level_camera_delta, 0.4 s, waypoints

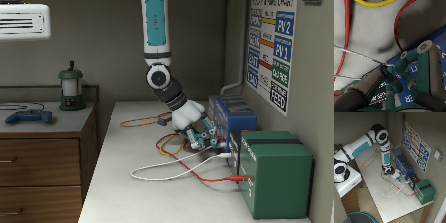R 120 410 1071, 57 82 3, 82 -57 4, 25, tips 0 28 100, 26 -8 108, 9 14 148, -10 14 149, -25 -8 109. Base. Camera 456, 0 28 96, 100 0 0

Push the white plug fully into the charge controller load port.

R505500501500500499505t500500500i500500500m500503498r500505498l501500500 B500500500
